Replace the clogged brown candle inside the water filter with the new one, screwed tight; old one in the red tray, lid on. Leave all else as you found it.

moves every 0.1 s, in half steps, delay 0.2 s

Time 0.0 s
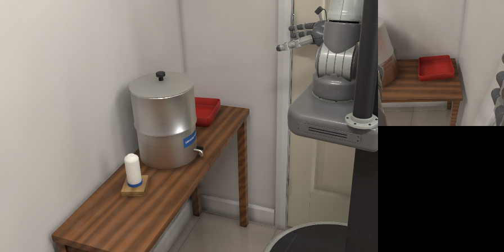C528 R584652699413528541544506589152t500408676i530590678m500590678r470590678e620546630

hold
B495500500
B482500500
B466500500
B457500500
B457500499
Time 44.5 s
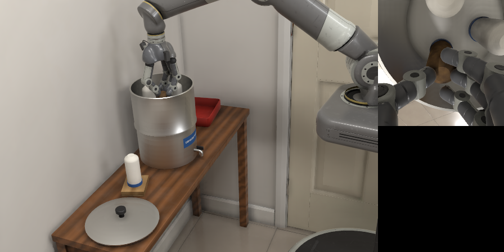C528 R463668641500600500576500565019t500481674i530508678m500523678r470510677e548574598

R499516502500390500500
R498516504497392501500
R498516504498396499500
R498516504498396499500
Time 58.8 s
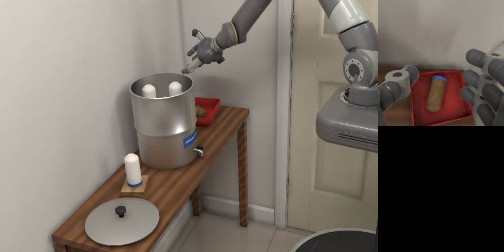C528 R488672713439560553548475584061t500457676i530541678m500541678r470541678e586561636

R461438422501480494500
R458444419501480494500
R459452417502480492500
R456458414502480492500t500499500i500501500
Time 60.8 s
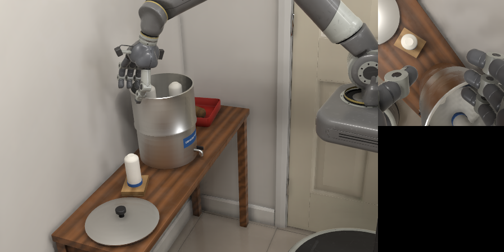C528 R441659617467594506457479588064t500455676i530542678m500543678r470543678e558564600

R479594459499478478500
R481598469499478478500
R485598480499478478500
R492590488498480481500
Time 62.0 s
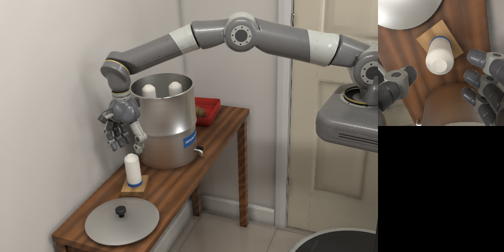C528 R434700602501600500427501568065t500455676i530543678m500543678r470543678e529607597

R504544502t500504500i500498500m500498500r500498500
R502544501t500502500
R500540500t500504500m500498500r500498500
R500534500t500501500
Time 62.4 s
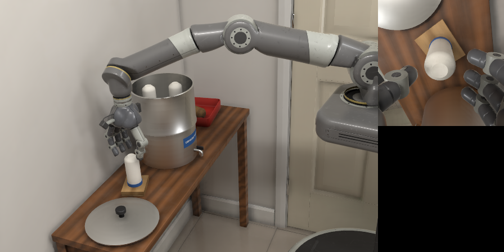C528 R435706603501600500427501568064t500456676i530543678m500543678r470542678e529610597

R500520500i500499500
Rt500499500
hold
Rt500504500i500496500m500496500r500496500
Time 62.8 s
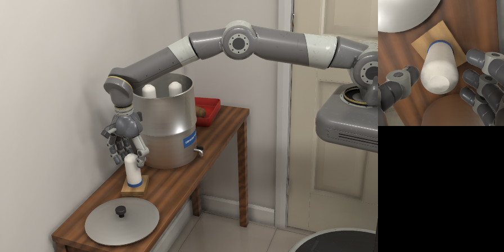C528 R434714603501600500427501568060t500458676i530541678m500541678r470541678e528613597

Rt500505500i500495500m500495500r500495500
Rt500505500i500495500m500495500r500495500
Rt500505500i500495500m500495500r500495500
Rt500505500i500495500m500495500r500495500
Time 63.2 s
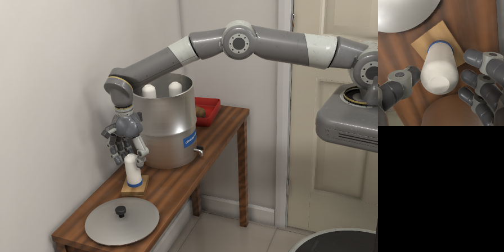C528 R435714603500600500427501568053t500461676i530538678m500537678r470537678e528613597

Rt500499500i500495500m500495500r500495500
Rt500499500i500495500m500495500r500495500
Ri500495500m500500499r500495500
Ri500495500m500501500r500495500
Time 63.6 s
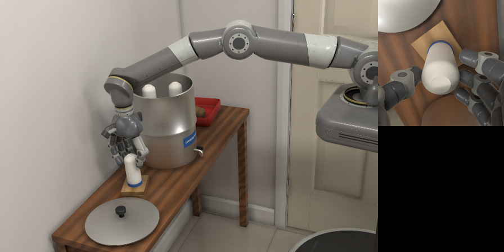C528 R435714603500600500427501568047t500462676i530532678m500533678r470532678e528613597

Ri500495500r500495500
Ri500495500r500495500
Ri500495500r500495500
Ri500495500r500495500
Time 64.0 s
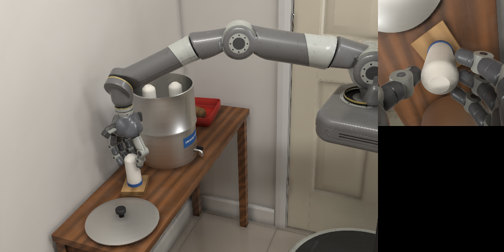C528 R435714603500600500427501568048t500462676i530526678m500533678r470526678e528613597

Ri500495500r500495500
Ri500495500r500495500
Ri500495500r500495500
Ri500499500r500495500
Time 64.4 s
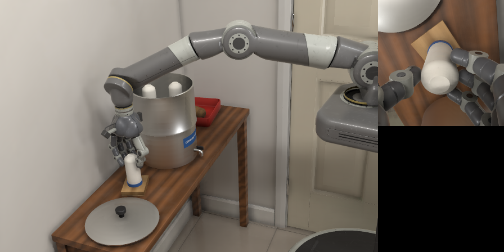C528 R435714603500600500427501568048t500462676i530520678m500533678r470520678e528613597

Ri500501500r500495500
Rr500495500
Rr500495500
Rr500495500
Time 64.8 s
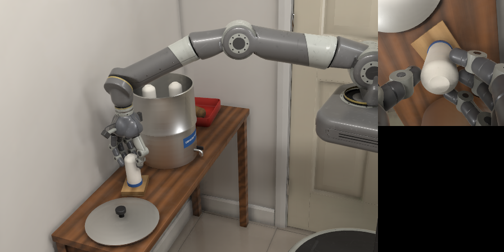C528 R434714603500600500427501568048t500462676i530520678m500533678r470514678e528613597

Ri500499500m500499500r500499500
Rt500506499i500496499m500497499r500499499
Rt500511498i500494498m500494499r500497498
Rt500513497i500494498m500494499r500496498
Ri500494498m500494499
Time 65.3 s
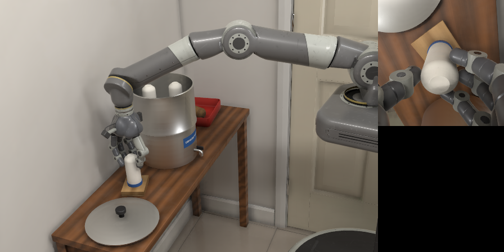C528 R435714603500600500427501568047t500462676i530519678m500533678r470510678e528613597

Rt500512497i500492498m500492498r500496499
Rm500491498
Rt500512497i500491497
R500498500r500499499
R500484500
R500466500r500499500
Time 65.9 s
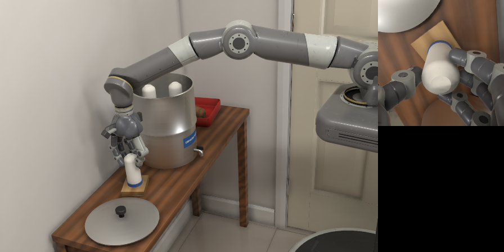C528 R434714603500600500427501568044t500465676i530519678m500532678r470505676e528613597

R500448500t500513497m500491498
R502436501
R503420503500496500500
R503404503500492500500
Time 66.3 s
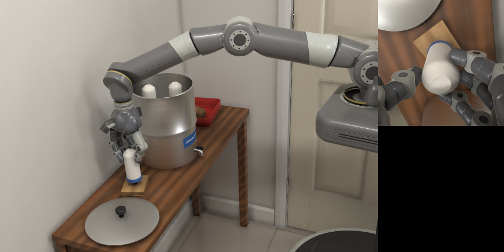C528 R434707603500600500427500568044t500465676i530518678m500532678r470506677e529610597

R506398507500488500500
R507400510501486498500
R509400513501484498500
R511402514500484500500
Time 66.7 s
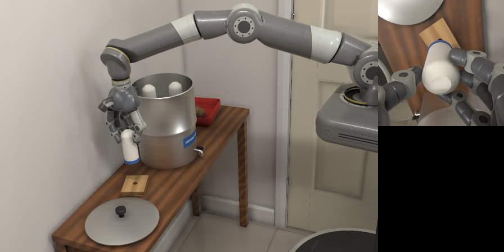C528 R435688603500600500423500564044t500465676i530519678m500532678r470506677e532600597

R515402520500484500500
R517404525499484497500
R520406529499484497500
R524410533501484498500
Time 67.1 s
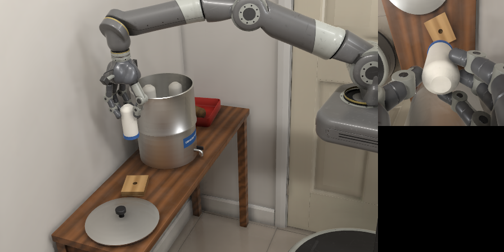C528 R437666607499600500416499554044t500465676i530519678m500532678r470506677e536591598

R530412540500484500500
R535418547500484500500
R542428557501484498500
R546438561499484497500
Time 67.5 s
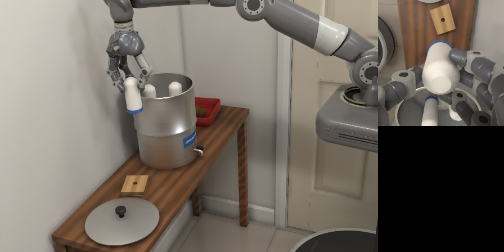C528 R442646614500600500410500543044t500465676i530519678m500532678r470506677e540585600

R551454570499484497500
R556474574500484500500
R553502571500486500500e548460535
R546522561501490498500e538472533
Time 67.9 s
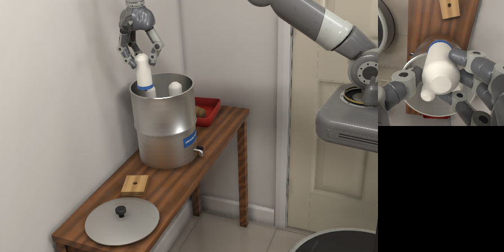C528 R452632628500600500405500531044t500465676i530519678m500532678r470506677e548576606

R529534542501494498500
R514532517
R505518504
R502506501500500500500
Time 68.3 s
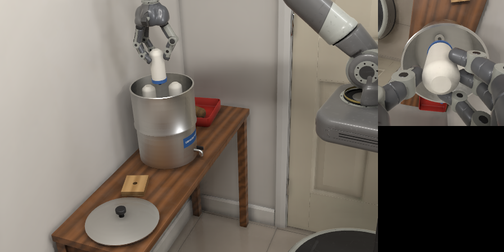C528 R462636641500600500403500523044t500465676i530518678m500532678r470506677e556569613

hold
hold
R500518500
R499542502
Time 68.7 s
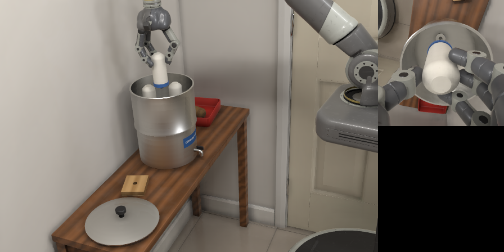C528 R463639642500600500403500523044t500465676i530518678m500532678r470506677e557569613

R501562503
R501574503
R501580503
R501580503
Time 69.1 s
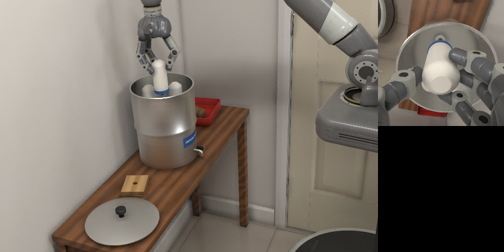C528 R462647642501600500403501523044t500465676i530518678m500532678r470506677e556569614

R502570501
R502556501
R502540501
R502528501
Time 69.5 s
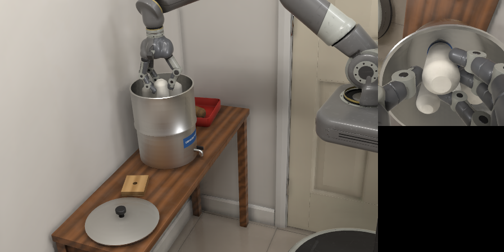C528 R463665643501600500403501523044t500465676i530518678m500532678r470506677e554572616

R500514500
hold
hold
hold
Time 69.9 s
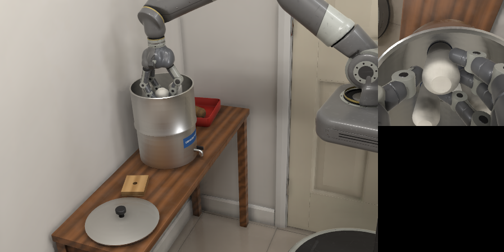C528 R463672643501600500403501523044t500465676i530518678m500532678r470506677e553574616

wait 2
R503500499
R503502499
R502504501
R500506500
R500508500
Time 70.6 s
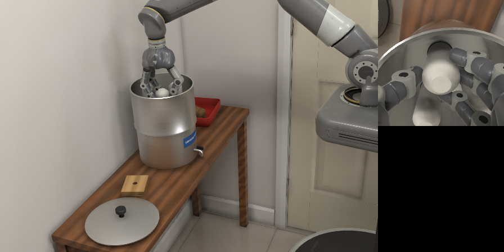C528 R463673643500600500403500523044t500465676i530518678m500532678r470506677e553574616

R500508500
R500508500
R500508500
R499508502
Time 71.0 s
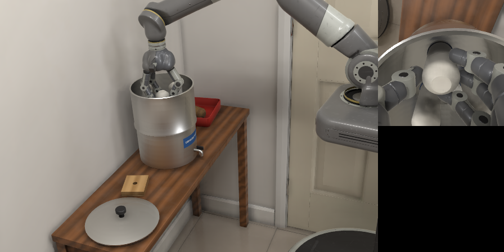C528 R463675643500600500403501523044t500465676i530518678m500532678r470506677e553574617

R499512502
R499500502
hold
hold
hold
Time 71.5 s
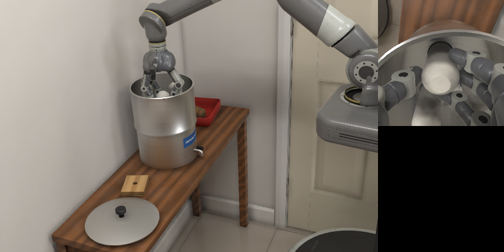C528 R463675642500600500403500523044t500465676i530518678m500532678r470505677e553574617

hold
hold
R500498500
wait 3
R499502502t500509498i500495499m500494499
R499498502t500502500i500499500m500499500
R499484502t500499500i500501500m500501500r500501500
R499468502
R501454498t500499499i500501499m500501499r500502500
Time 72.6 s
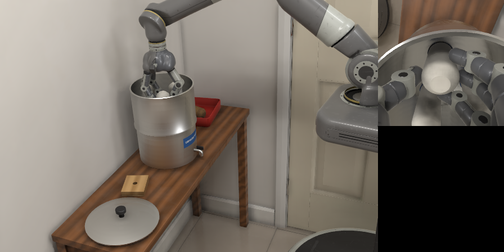C528 R463675642500600500403500523045t500464676i530518678m500532678r470505677e553574617

R503458495t500501500i500499500m500496500r500513502
R501478494m500488500
Ri500500501r500510501
Rt500501500i500499500m500501500r500504500
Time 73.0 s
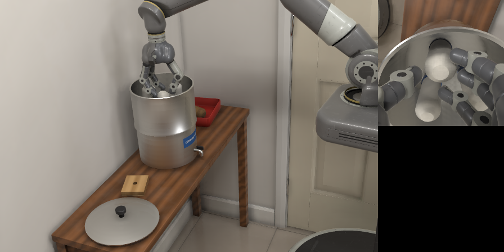C528 R463667642500600500403500523046t500463676i530519678m500532678r470509677e555572615

Rt500506499i500497499m500503500r500499499
Rt500504500i500500499m500496500r500501500
Rt500511500m500495500
Rt500512500m500495500
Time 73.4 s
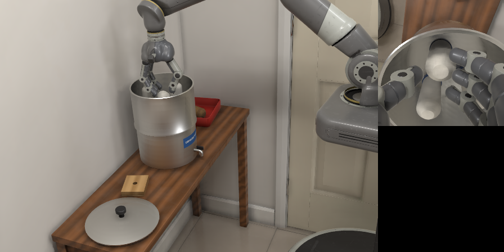C528 R463666642500600500403500523039t500464676i530518678m500527678r470518678e555572615

Rt500502500i500499500m500499500r500499500
Rt500504498i500497499m500495499r500497499
Rt500501500i500501500m500499500r500499500
Rt500506499i500499500m500498500r500499500
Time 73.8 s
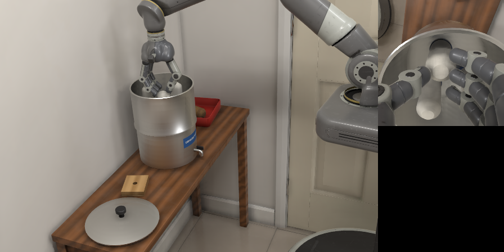C528 R463666642500600500403500523024t500474676i530519678m500521678r470519678e555572615

Rt500509498i500497499m500497499r500497499
Rt500502500i500501500m500499500r500502500
R502502501t500500501i500501500m500499500r500501500
R502508501i500503501m500501501r500503501
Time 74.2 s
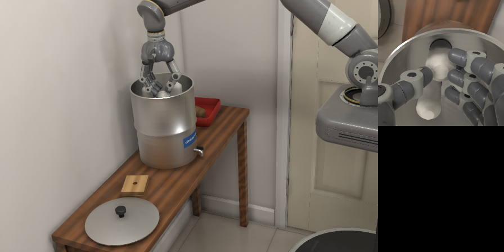C528 R463666642500600500403500523017t500478675i530517677m500519678r470517678e555572615

R500514500t500502501i500498501m500497501r500497501
R500518500t500504501i500497501m500501501r500496501
R503520499500506500500t500499500i500495500r500495500
R503522499501544498500i500495500r500494500
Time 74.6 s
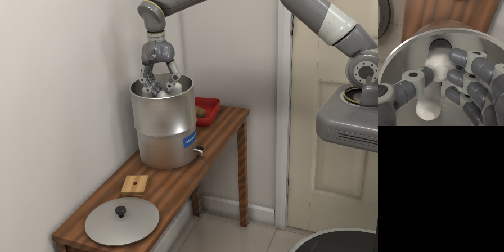C528 R463667642500600500403500523016t500479676i530518678m500518678r470518678e554572615

R500520500499584497500i500495500r500494500
R500520500499602497500i500495500m500499500r500494500
R501518498498606499500i500495500
R501518498500606500500t500501500i500499499m500498499r500498499
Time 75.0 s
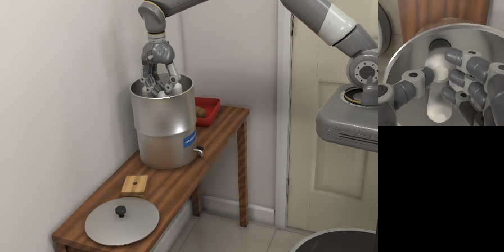C528 R463667642500600500415499553018t500479675i530512678m500520678r470511679e554572613

R499518497501606498500t500503499i500499499m500497499
R498518499499606497500i500500499r500499499
R498516499498606499500m500496499
R497516501500604500500
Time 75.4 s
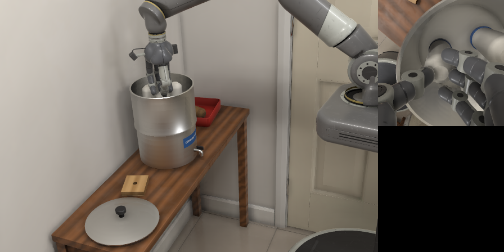C528 R463668642500600500480500598018t500479675i530509677m500521678r470507678e552572608

R497516501501604498500
R497516501501606498500
R497516501500606500500
R499516502500606500500
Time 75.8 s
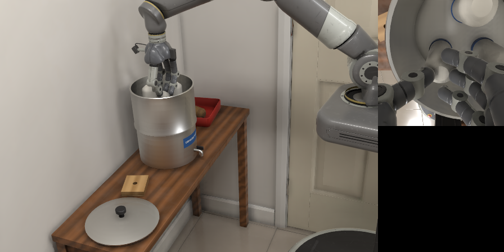C528 R463668642500600500556500583019t500479674i530509677m500521678r470507677e550572603

R499516502500606500500
R498516504500606500500
R498516504500608500500
R499512502500592500500t500502500i500501500r500501500
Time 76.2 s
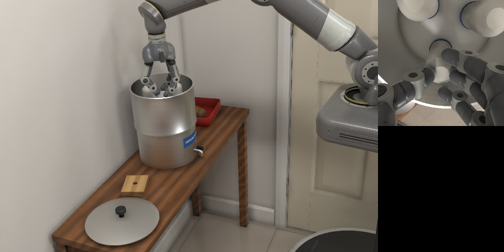C528 R463668641500600500599500516019t500479674i530509677m500522678r470507677e547574597

R499498502501548498500t500499501i500506501m500498500r500506500
R501488503500496500500t500496501i500512501m500501500r500514501
R501482503500442500500t500494502i500514501m500503501r500516501
R502482501500406500500t500495501m500503500
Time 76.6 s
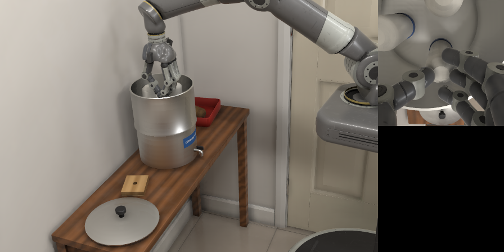C528 R463667641500600500590500456019t500479674i530510677m500521678r470508677e545576592

R500492500500396500500
R498498499500394500500t500504500i500497500m500496500r500497500
R500498500500392500500t500504499i500497499m500498500r500496499
R500498500500392500500t500504500i500496500m500497500r500496500
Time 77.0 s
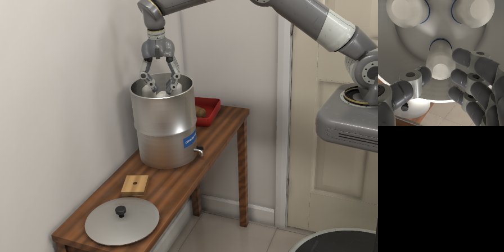C528 R463665642500600500599500514026t500474676i530524678m500524678r470523678e548573596

R500500500500396500500t500502499i500498499r500498499
R500500500498398499500t500501500i500499500r500499500
R500500500498398499500t500502500i500499500m500499500r500499500
R500500500499398502500t500506498i500497499m500497499r500497499
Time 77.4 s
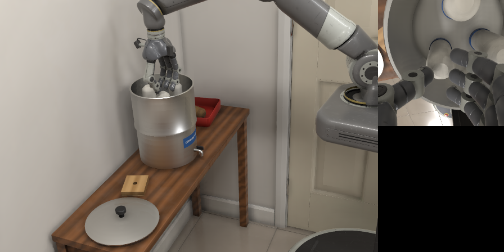C528 R463664642500600501557499582019t500478675i530520678m500521678r470519678e550572602

R500500500499398502500t500499500i500501500m500499500r500501500
R502500501500398500500t500499501i500500501r500501501
R500502500500398500500i500501501r500501501
R500500500500398500500t500499501
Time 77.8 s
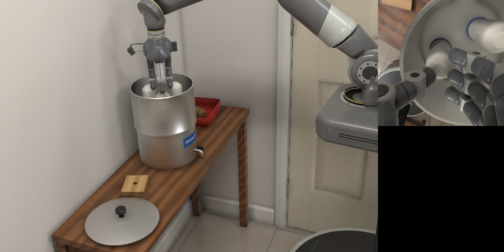C528 R463664642500600500481500598014t500481674i530518677m500519678r470518677e552571607

R502498501500398500500
R502500501500398500500
R500502500501398498500
R500500500501398498500
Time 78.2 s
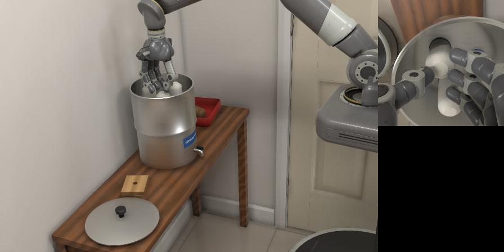C528 R463664642500600500417499555017t500479676i530519678m500519678r470519678e554570612

R500500500498398499500e507506528
R500500500498398499500
R500500500500398500500
R498500499500398500500
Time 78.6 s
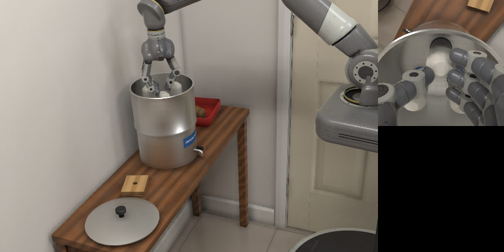C528 R463664642500600500402500479017t500479676i530519678m500519678r470519678e556571617

R500500500500398500500
R502500501500398500500
R501500498500398500500
R500500500500398500500
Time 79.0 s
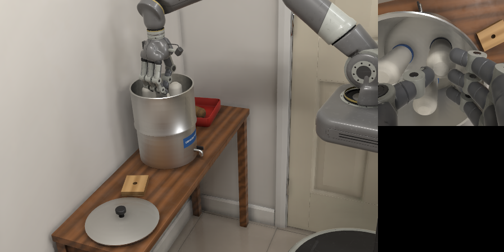C528 R463664642500600500446500416017t500479676i530519678m500519678r470519678e557572621

R500504500500398500500
R499508502500406500500
R500504500500442500500
hold
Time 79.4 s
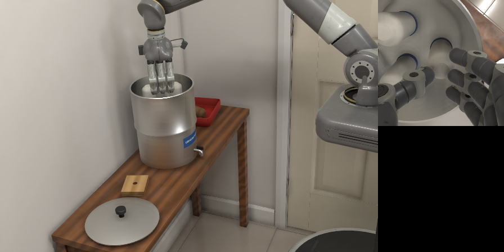C528 R463665642500600500523500403017t500479676i530519678m500519678r470519678e558573625

R501500498500498500500
hold
R500502500
R500512500
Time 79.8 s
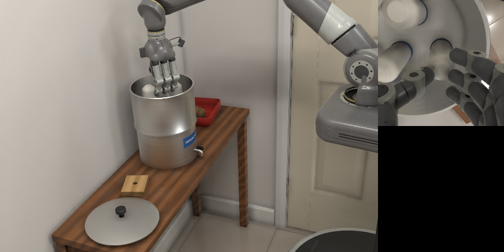C528 R463665642500600500547500412017t500479676i530519678m500519678r470519678e558574627

R500522500t500504500i500495500m500496500r500495500
R500522500t500505500
R501520503500508500500t500501500i500494500m500500501r500494500
R499520502500544500500i500494500r500494500
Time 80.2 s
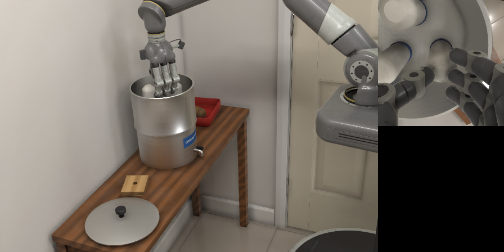C528 R463667642500600500547500412017t500479676i530518678m500520678r470518678e558575627

R499522502501582498500t500500499i500494500r500494500
R500520500501600498500i500494500m500499500r500494500
R502518501501604498500t500503499i500499499m500498499r500499499
R501518503500604500500t500506499i500499499m500496499r500499499
